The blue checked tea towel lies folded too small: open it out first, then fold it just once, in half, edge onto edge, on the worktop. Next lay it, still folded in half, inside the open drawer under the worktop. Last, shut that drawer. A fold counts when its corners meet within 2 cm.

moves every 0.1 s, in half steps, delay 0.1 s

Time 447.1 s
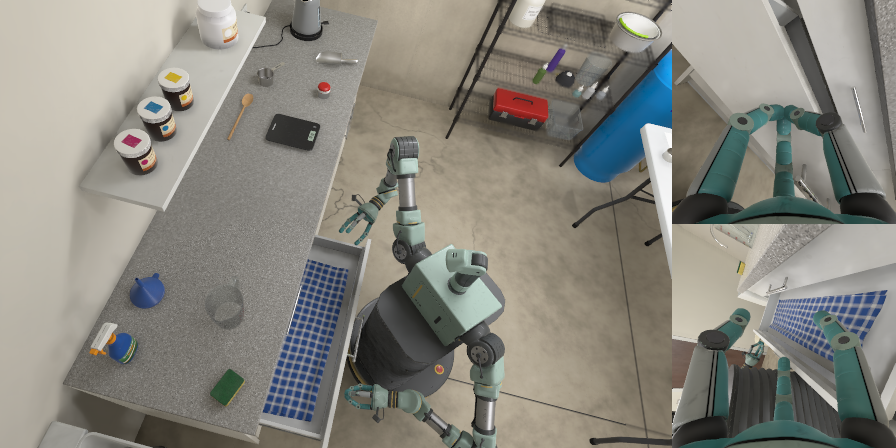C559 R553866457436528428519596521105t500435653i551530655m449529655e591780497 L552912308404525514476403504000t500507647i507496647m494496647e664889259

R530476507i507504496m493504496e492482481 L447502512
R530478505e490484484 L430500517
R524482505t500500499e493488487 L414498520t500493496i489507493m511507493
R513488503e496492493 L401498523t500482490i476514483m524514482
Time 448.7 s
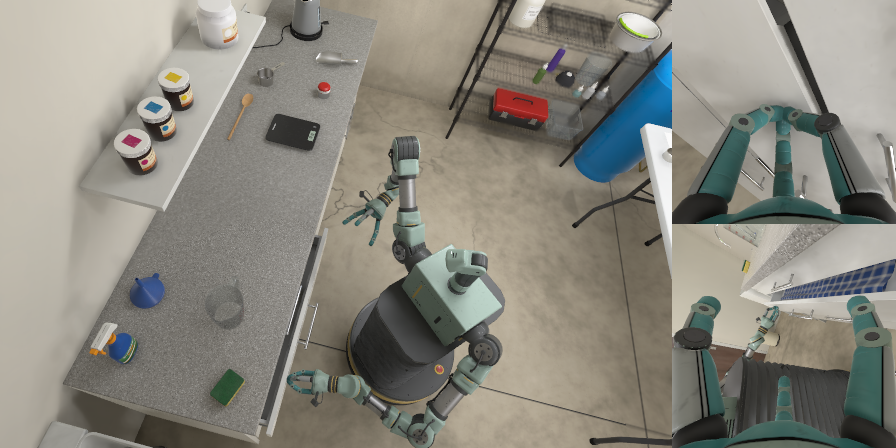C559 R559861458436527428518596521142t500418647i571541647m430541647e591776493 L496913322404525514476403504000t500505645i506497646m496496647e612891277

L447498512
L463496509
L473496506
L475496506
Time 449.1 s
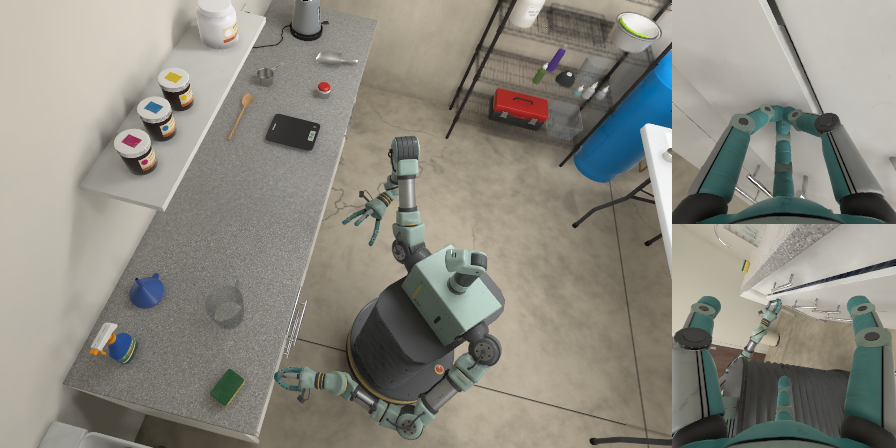C559 R559861458436527428518596521142t500418647i571541647m430541647e591775493 L486913324404525514476403504000t500505645i506497646m496496647e604889283

L475496506
L475496506
L479496505
hold
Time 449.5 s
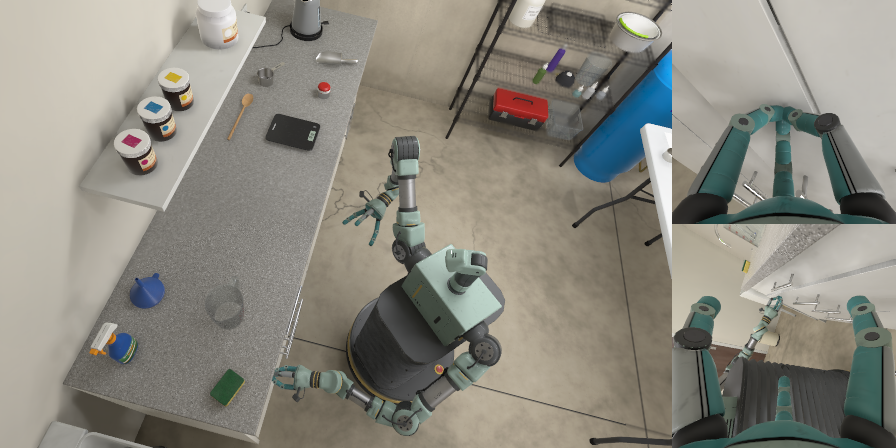C559 R559861458436527428518596521142t500418647i571541647m430541647e591775493 L481913325404525514475403504000t500505645i506497646m496496647e600887286

hold
hold
hold
L529496491t500478485i470518473m530519472
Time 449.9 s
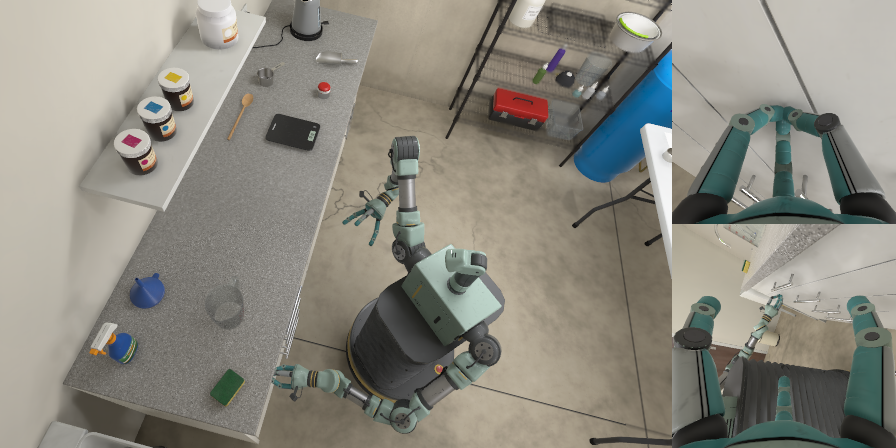C559 R559861458436527428518596521142t500418647i571541647m430541647e591775493 L479913326404525514476403504000t500505646i506497646m495496647e599887288

L557494482t500506503i496502498m504503498
L586494474t500551508i543475507m458476507
L598490471t500567504i560465503m439465503
L602486470t500561497i556468499m445468500
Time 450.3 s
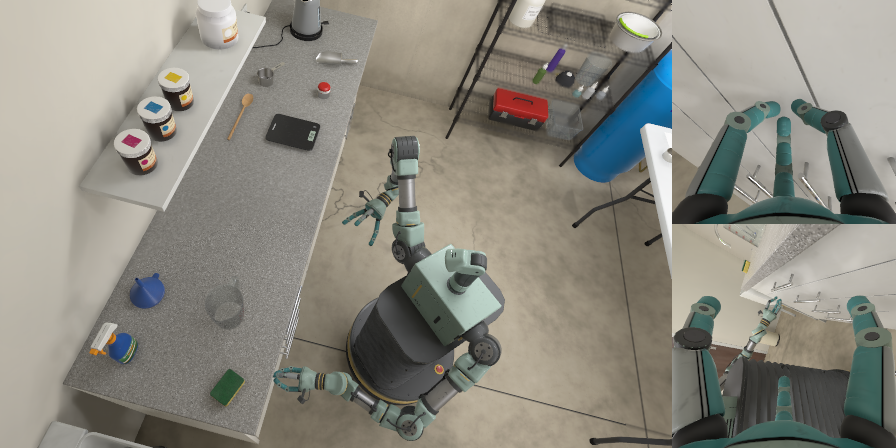C559 R559861458436527428518596521142t500418647i571541647m430541647e591775493 L488913323404525513475403504043t500534654i524486653m477486653e604888282

L602482470t500535492i534480492m465480492
L600478470t500515495
L596476473
L585476476m497499498
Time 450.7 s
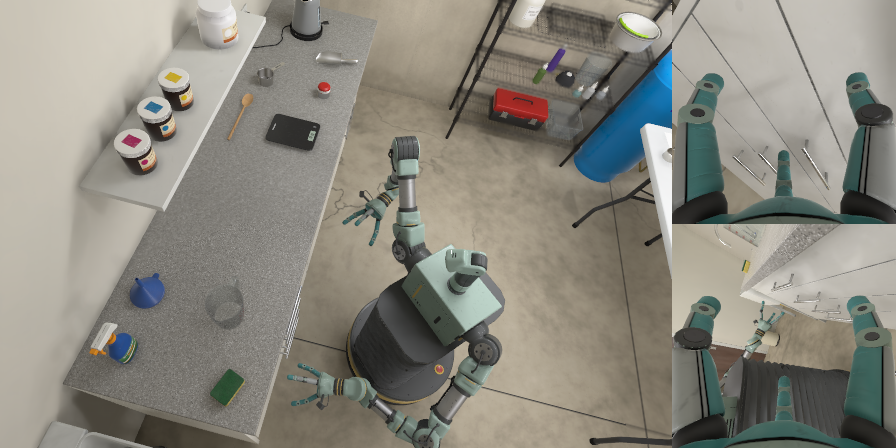C559 R559861458436527428518596521142t500418647i571541647m430541647e591775493 L505910318404525513475403504142t500582647i570460648m431460648e618889272

L572478481t500499500
L557482482t500499500
L546484487
L531490491
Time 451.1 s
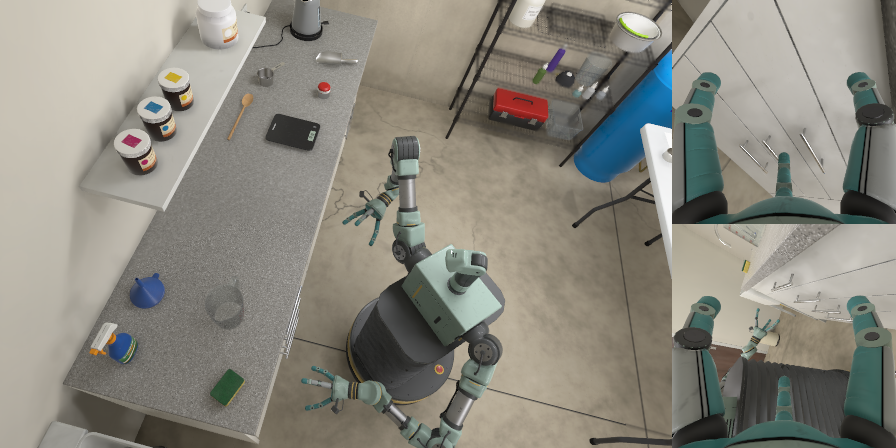C559 R559861458436527428518596521142t500418647i571541647m430541647e591776493 L517907314404525513475403504142t500582647i571459647m429459647e628888265

hold
hold
hold
hold
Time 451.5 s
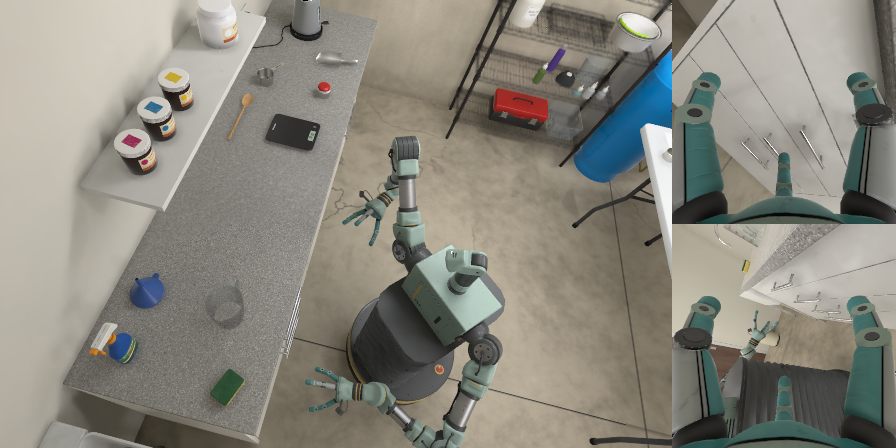C559 R559861458436527428518596521142t500418647i571541647m430541647e591776493 L520906314404525513475403504142t500582647i571459647m429459647e632887263

hold
hold
hold
hold
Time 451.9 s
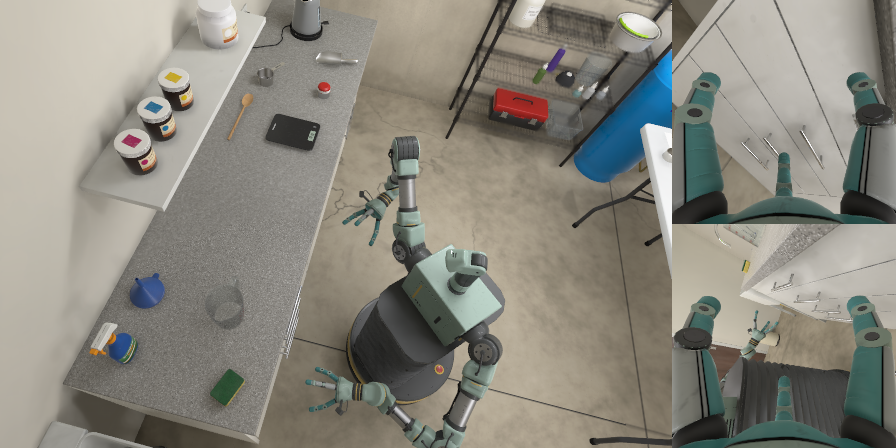C559 R559861458436527428518596521142t500418647i571541647m430541647e591776493 L519906314404525514475403504142t500582647i571459647m429459647e632887263

hold
hold
hold
hold
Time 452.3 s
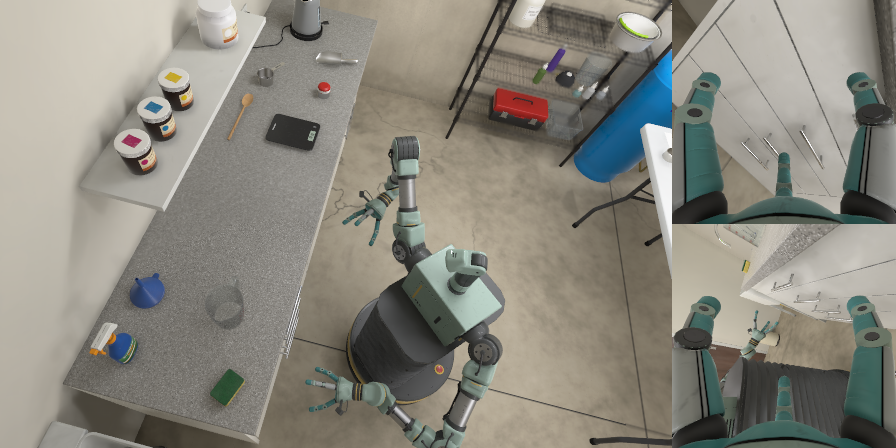C559 R559861458436527428518596521142t500418647i571541647m430541647e591776493 L519906314404525514475403504142t500582647i571459647m429459647e632887263

done
